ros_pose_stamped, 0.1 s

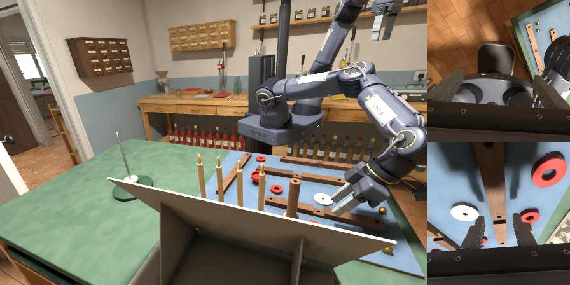R 495 -457 59, -45 -24 -86, 47 -88 0, 43. L 378 -8 469, 0 0 -100, 0 -100 0, 110. Base. Camera 636 -957 459, -74 53 -42, 61 79 -7
right_pose: {position: {x: 0.4955, y: -0.4567, z: 0.0587}, orientation: {x: 0.936, y: 0.234, z: -0.254, w: 0.063}}
right_gripper: {position: 0.0429}
left_pose: {position: {x: 0.3779, y: -0.0080, z: 0.4689}, orientation: {x: -1.000, y: 0.000, z: 0.001, w: 0.001}}
left_gripper: {position: 0.1100}
base: {forward: 0.0000, left: 0.0000, turn_left: 0.000}

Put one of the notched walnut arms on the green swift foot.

right_pose: {position: {x: 0.4908, y: -0.4577, z: 0.0378}, orientation: {x: 0.938, y: 0.234, z: -0.248, w: 0.063}}
left_pose: {position: {x: 0.3781, y: -0.0082, z: 0.4688}, orientation: {x: -1.000, y: 0.000, z: 0.001, w: 0.000}}
base: {forward: 0.0001, left: -0.0001, turn_left: 0.001}
